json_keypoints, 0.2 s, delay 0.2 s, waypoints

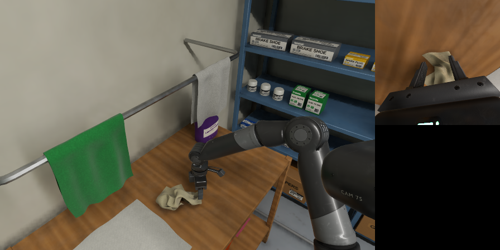R 517 332 868, 0 0 -100, -100 -1 0, 56. Camera -207 418 1760, 81 -5 -59, -7 -100 -2
{"arm": {"points": [517.1, 332.0, 988.0, 555.0, 332.3, 868.0, 479.3, 331.5, 867.9]}}

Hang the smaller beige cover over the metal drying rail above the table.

{"arm": {"points": [516.4, 333.9, 949.9, 554.4, 334.2, 830.0, 478.6, 333.7, 829.9]}}
